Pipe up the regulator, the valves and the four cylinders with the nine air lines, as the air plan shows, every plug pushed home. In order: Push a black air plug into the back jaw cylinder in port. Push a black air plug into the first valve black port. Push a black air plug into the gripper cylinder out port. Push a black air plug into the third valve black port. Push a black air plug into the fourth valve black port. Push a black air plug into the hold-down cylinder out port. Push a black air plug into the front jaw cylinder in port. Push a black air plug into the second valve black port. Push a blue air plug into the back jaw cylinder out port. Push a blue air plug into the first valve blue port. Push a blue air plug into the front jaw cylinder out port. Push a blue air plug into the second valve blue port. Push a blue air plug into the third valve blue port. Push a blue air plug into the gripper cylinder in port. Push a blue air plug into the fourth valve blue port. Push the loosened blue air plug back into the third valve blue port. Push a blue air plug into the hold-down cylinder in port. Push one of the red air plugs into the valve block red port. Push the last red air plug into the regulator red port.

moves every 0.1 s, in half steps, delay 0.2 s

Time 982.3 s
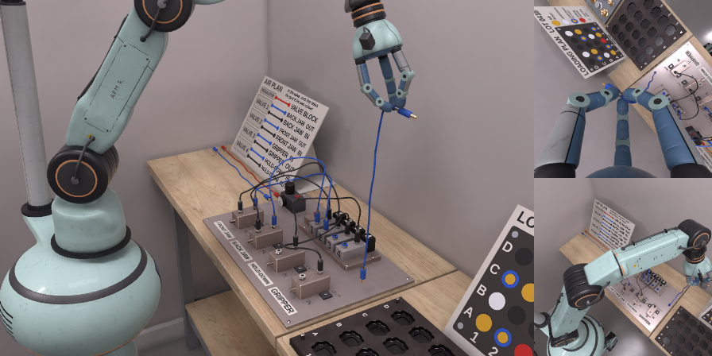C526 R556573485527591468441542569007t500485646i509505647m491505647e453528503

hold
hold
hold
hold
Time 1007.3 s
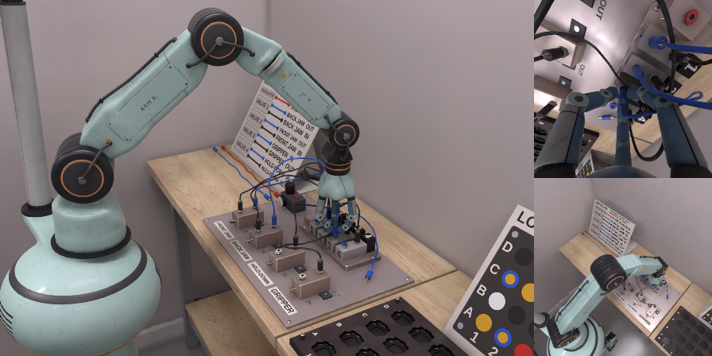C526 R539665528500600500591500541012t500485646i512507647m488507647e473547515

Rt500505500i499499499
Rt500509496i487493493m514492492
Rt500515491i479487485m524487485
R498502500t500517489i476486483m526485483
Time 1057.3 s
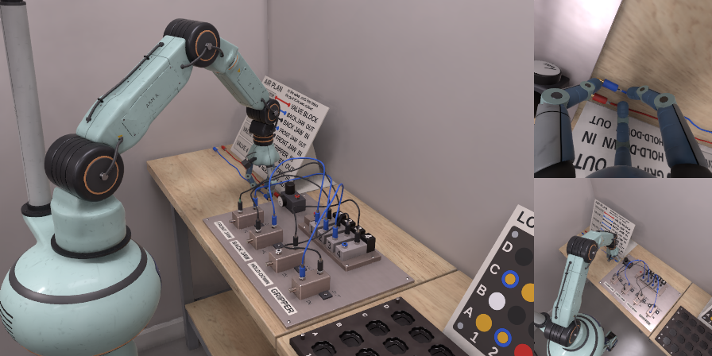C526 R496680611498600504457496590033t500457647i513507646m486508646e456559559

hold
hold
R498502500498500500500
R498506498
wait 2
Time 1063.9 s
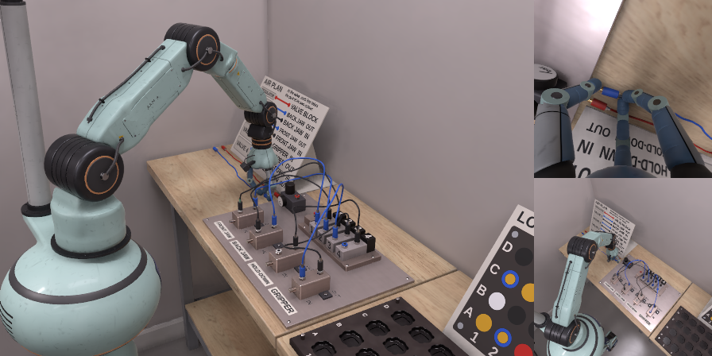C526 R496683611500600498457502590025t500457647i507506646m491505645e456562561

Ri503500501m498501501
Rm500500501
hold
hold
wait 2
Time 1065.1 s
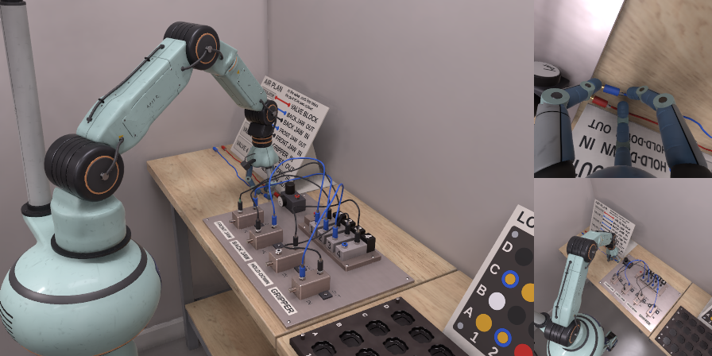C526 R496681611500600499455501589032t500457647i513507647m487508646e455560560

R498498502504482502500
R498496502504484504500
R498496500504486504500
R498498500502490502500
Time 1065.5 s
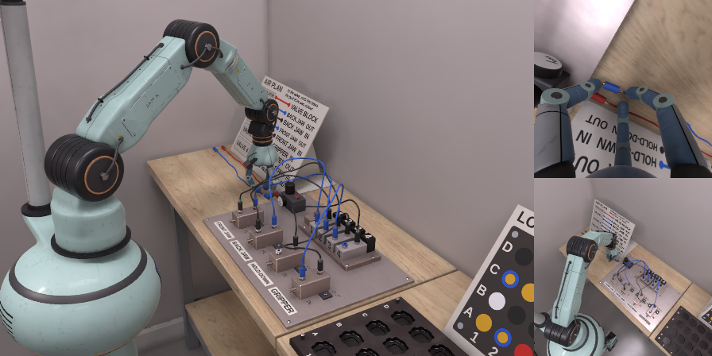C526 R496680611498600502444497583032t500457647i513507647m487508646e456559559

R500500500
hold
hold
hold
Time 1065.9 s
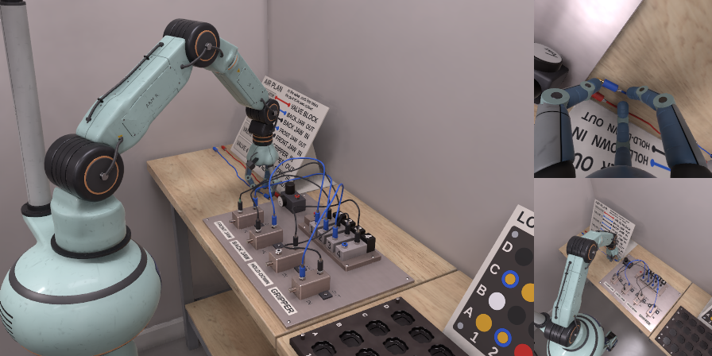C526 R495680611498600503441496580032t500457647i513507647m487508646e456559559

hold
R500504500500502500500
R502508498500504498500
hold
R500502500
R500504500
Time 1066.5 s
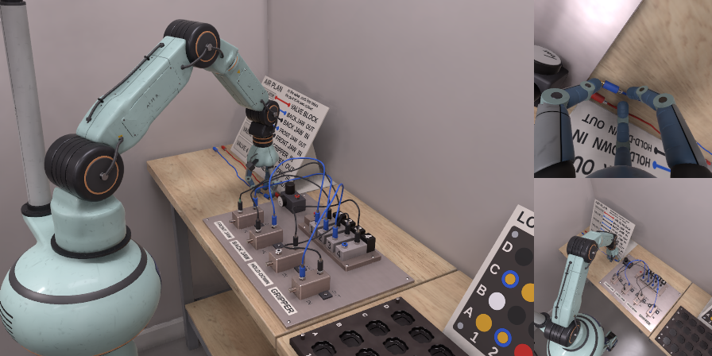C526 R496681611498600503442497581032t500457647i513507647m487508646e456559559

R500508500
R500508500
R500508500
hold
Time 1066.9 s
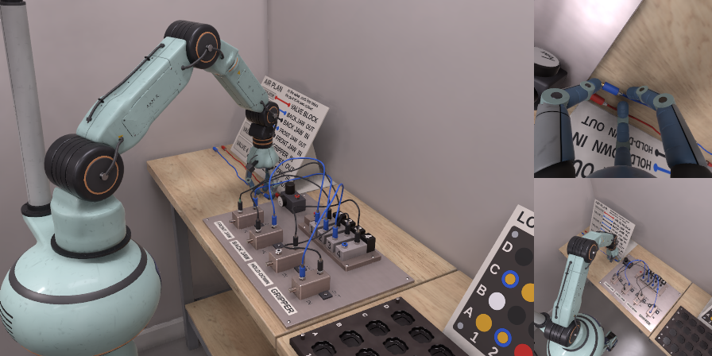C526 R496682611498600503442497581033t500457647i513507647m487508646e456560560

hold
hold
Rt500500499i494497499m506496500
hold
Rm506497500
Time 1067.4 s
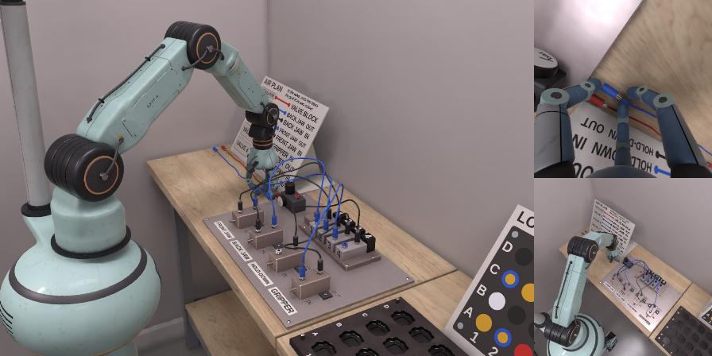C526 R496682611499600503442497581033t500457647i513507647m487508646e456560560

Ri497498500
Rt500501501
R500502500t500501502i498499500
hold
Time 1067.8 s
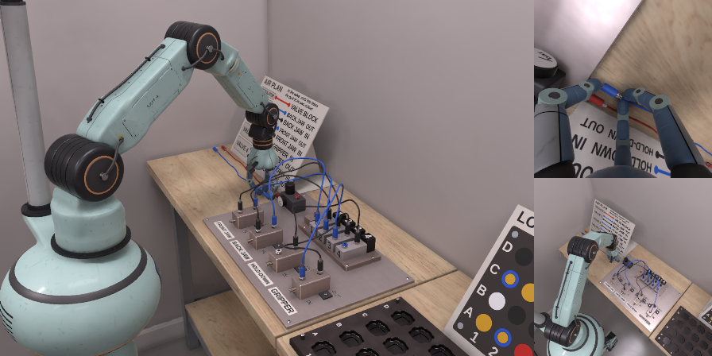C526 R496682611499600503442497581026t500457646i509505647m491505647e456560560

Rt500502501
hold
hold
R500496500t500501498
R498490500t500500498
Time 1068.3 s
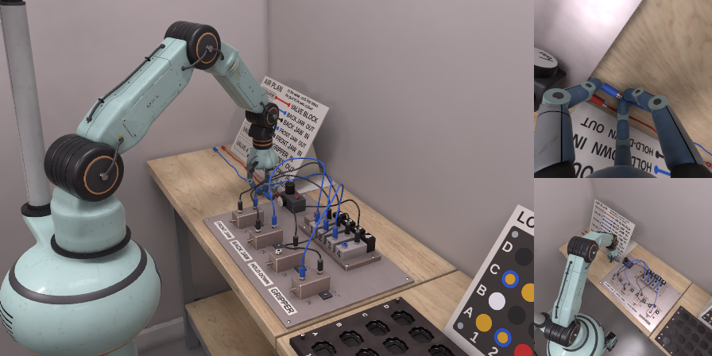C526 R496682611499600503442497581025t500458647i508505647m491505647e456560560

R496482502t500499497
R494476503t500498500
R494474501
R496474500
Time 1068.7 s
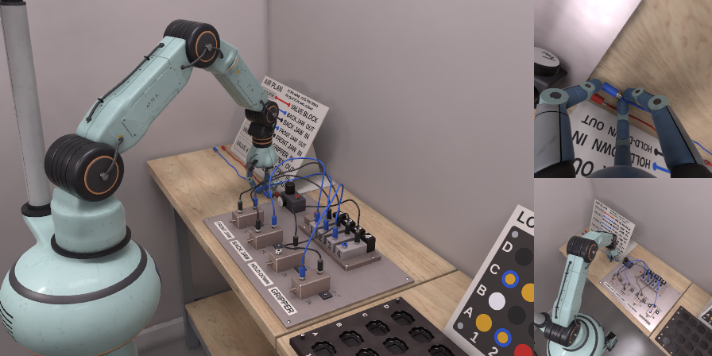C526 R495679611499600503442497581025t500457645i508505647m491505647e455558559

R496474500t500500501
R496474502
R496480500
R498486500
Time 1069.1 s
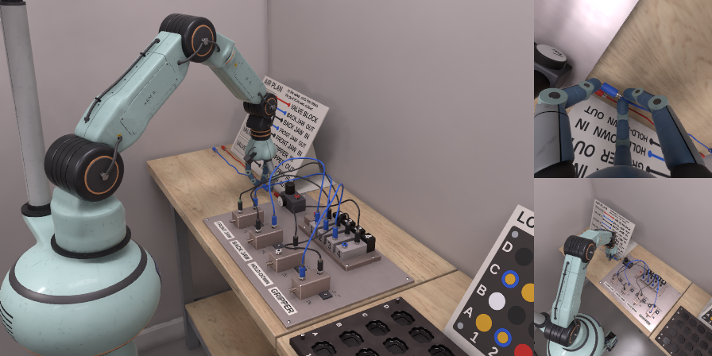C526 R494674611499600503442497581026t500456646i508505647m491505647e453555557

R500494500
hold
hold
hold
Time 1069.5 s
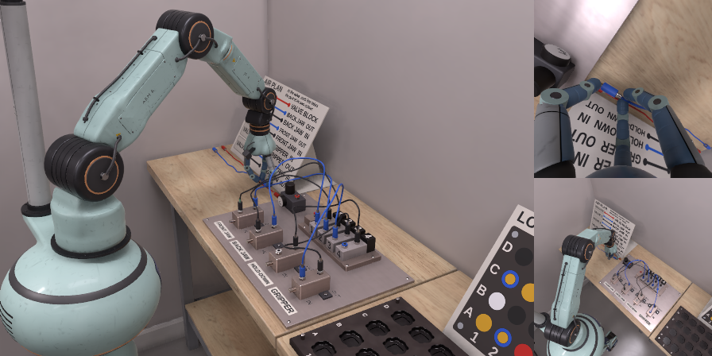C526 R494671611498600503442497581026t500457647i508505647m491505647e453554557

Rt500511500
Rt500514501
Rt500514501
Rt500514499
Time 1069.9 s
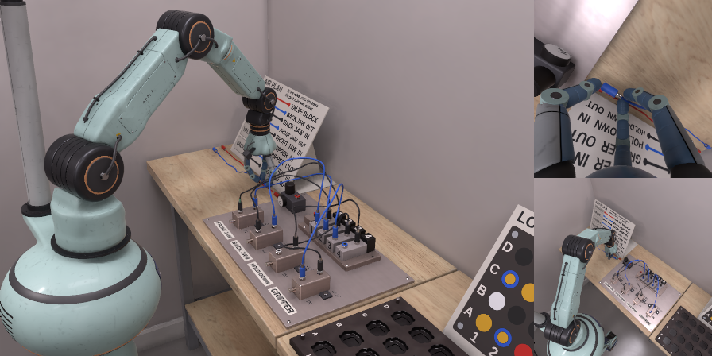C526 R494671611498600503442497581023t500461647i508505647m491505647e453554557

Rt500510499
hold
hold
hold
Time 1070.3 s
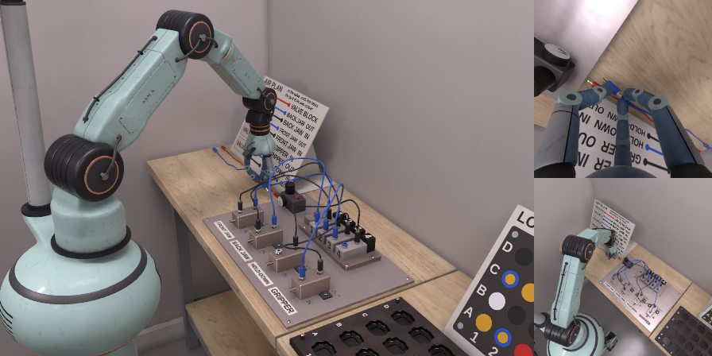C526 R494671611498600503442497581012t500477647i508505648m491505647e453554557

hold
Rt500506500
hold
Rt500506500
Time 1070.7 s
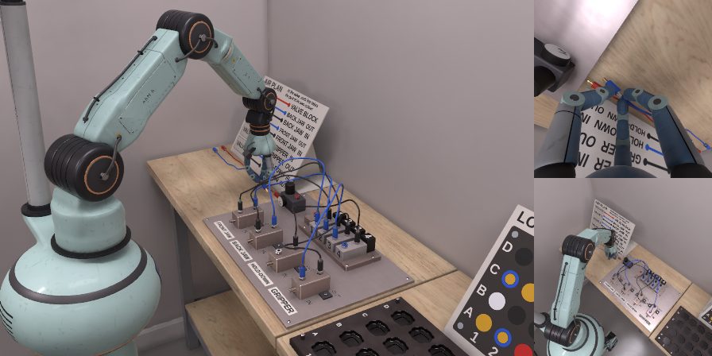C526 R494671611498600503442497581011t500478647i508505648m491505647e453554557

Rt500507499
Rt500507499
hold
Rt500501500
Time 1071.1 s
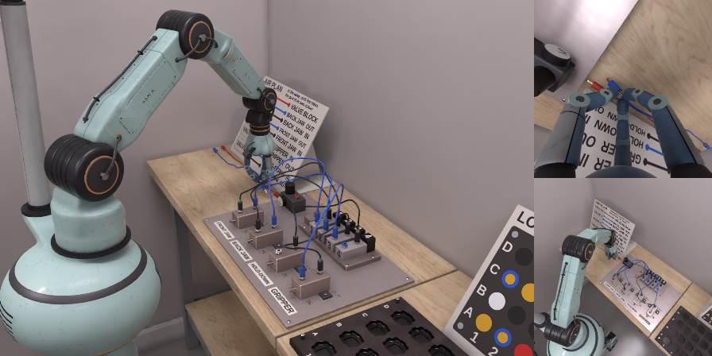C526 R494671611498600503442497581006t500486646i509505648m491505647e453554557

Rt500496500
Rt500492501
Rt500488501
hold
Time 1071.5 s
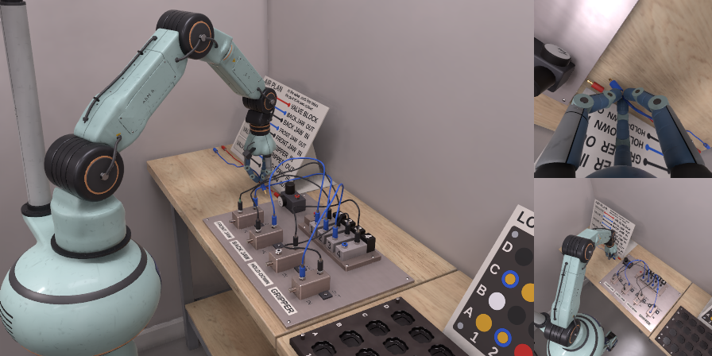C526 R494671611498600503442497581005t500488646i509505648m491505647e453554557

Rt500499500
Rt500505500
Rt500506500
Rt500504500
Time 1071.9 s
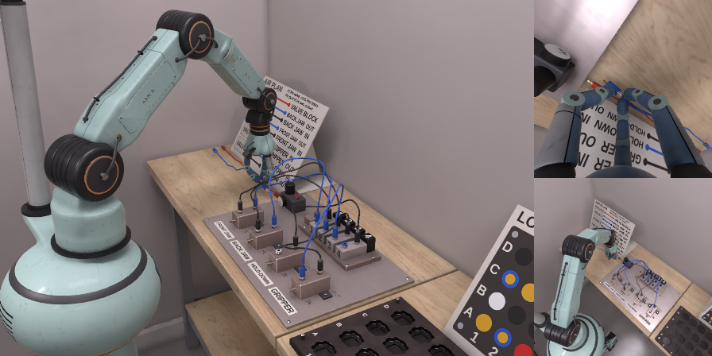C526 R494671611498600503442497581011t500479647i509505648m491505647e453554557

Rt500503499
Rt500503499
Rt500504499
Rt500501500
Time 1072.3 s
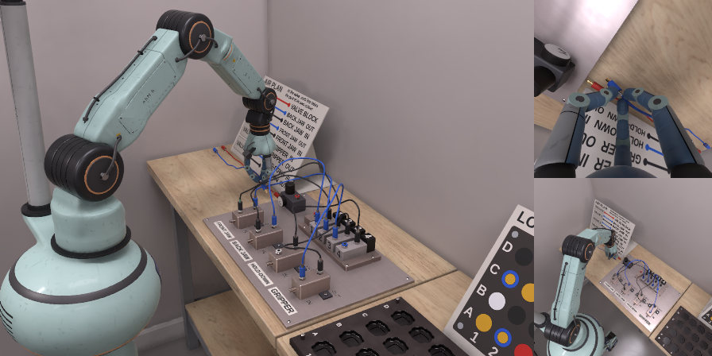C526 R494671611498600503442497581008t500484647i509505648m491505647e453554557

Rt500499500
Rt500497500
hold
Rt500499500
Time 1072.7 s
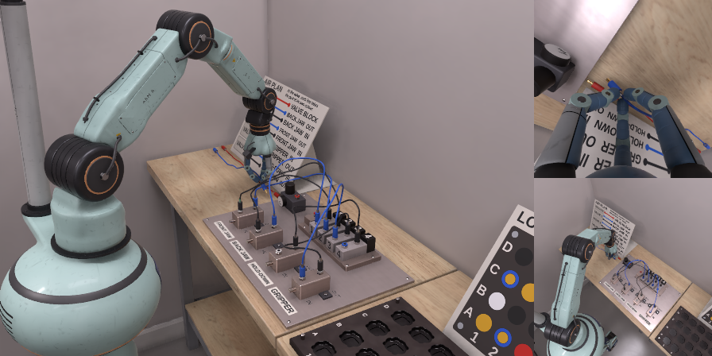C526 R494671611498600503442497581007t500486646i509505648m491505647e453554557

hold
R500498500
R498488500
R496476500
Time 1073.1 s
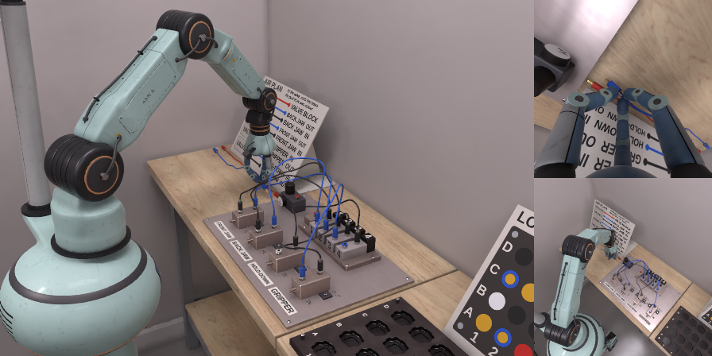C526 R494671611498600503442497581008t500484646i509505648m491505647e453554557

R492464501498502500500
R490456501
R490450501
R492450499498500498500
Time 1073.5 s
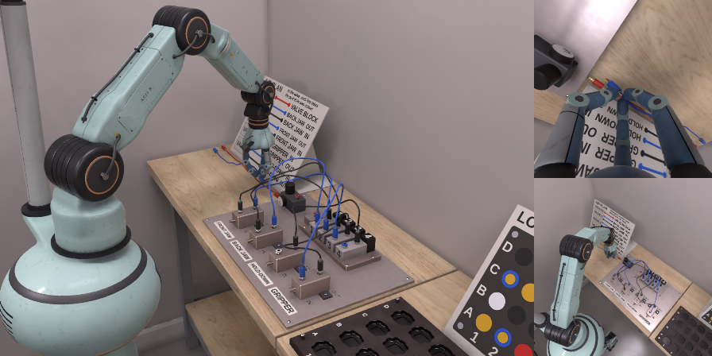C526 R492664611499600502443497582008t500484646i509505648m491505647e450550555

R492450501
R490450501498502500500
R490450501498502500500
R490450501498502498500
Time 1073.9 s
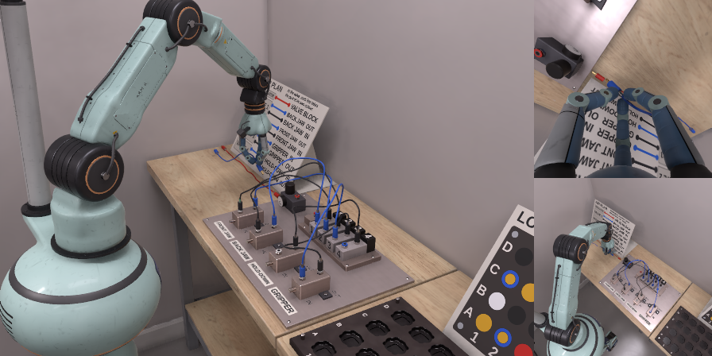C526 R490653611499600501443499582008t500484646i509505648m491505647e447544552

R488454501496502496500
R488454501496500496500
R488450503495500494500
R486450504495502494500
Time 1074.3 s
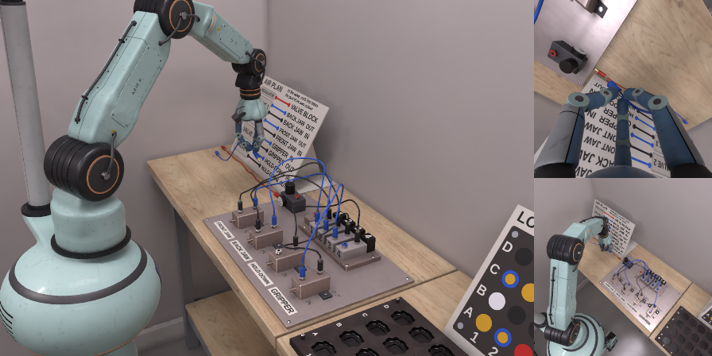C526 R488643612502600499444502583008t500484646i509505648m491505647e443540549

R484452502495502494500
R486452500495502494500
R486452500495502494500
R486452502496502496500
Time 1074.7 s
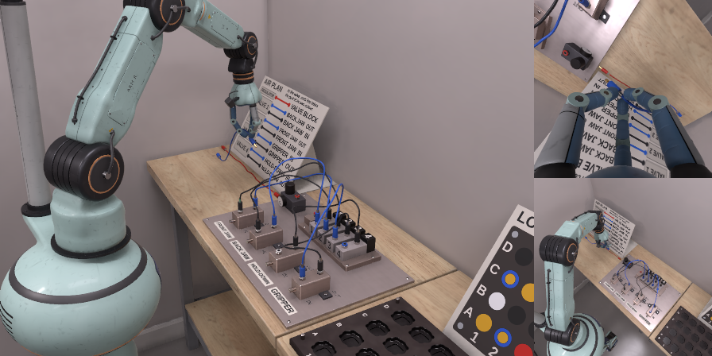C526 R485632612506600496445507583008t500484646i509505648m491505647e438536547

R486454504496502496500
R486452504495500494500
R486452502495500494500
R488452499495502494500
